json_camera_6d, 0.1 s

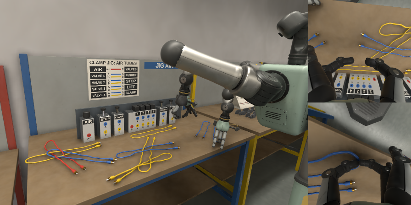R 414 254 1139, -14 97 21, -42 13 -90, 0, tips 0 -11 131, 23 77 145, 0 6 133, -23 78 146. L 155 92 1042, -9 94 32, -83 11 -55, 24, tips 0 22 129, 23 -103 129, 0 -20 130, -23 -103 129. Base. Camera 527, 4 -97 -25
{"right": {"position": [0.414, 0.254, 1.139], "rotation": [0.895, 0.217, -0.389, -0.421, 0.129, -0.898], "gripper": 0.000, "thumb": [0.000, -0.011, 0.131], "index": [0.023, 0.077, 0.145], "middle": [0.000, 0.006, 0.133], "ring": [-0.023, 0.078, 0.146]}, "left": {"position": [0.155, 0.092, 1.042], "rotation": [0.552, 0.312, -0.774, -0.830, 0.110, -0.547], "gripper": 0.024, "thumb": [0.000, 0.022, 0.129], "index": [0.023, -0.103, 0.129], "middle": [0.000, -0.020, 0.130], "ring": [-0.023, -0.103, 0.129]}, "base": [0.000, 0.000, 0.000]}

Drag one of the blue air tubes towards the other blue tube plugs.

{"right": {"position": [0.410, 0.265, 1.133], "rotation": [0.895, 0.217, -0.389, -0.422, 0.135, -0.896], "gripper": 0.000, "thumb": [0.000, 0.002, 0.122], "index": [0.023, 0.077, 0.145], "middle": [0.000, -0.012, 0.120], "ring": [-0.023, 0.077, 0.146]}, "left": {"position": [0.155, 0.092, 1.043], "rotation": [0.551, 0.311, -0.774, -0.830, 0.109, -0.547], "gripper": 0.024, "thumb": [0.000, 0.021, 0.129], "index": [0.023, -0.103, 0.129], "middle": [0.000, -0.020, 0.130], "ring": [-0.023, -0.104, 0.129]}, "base": [0.000, 0.000, 0.000]}
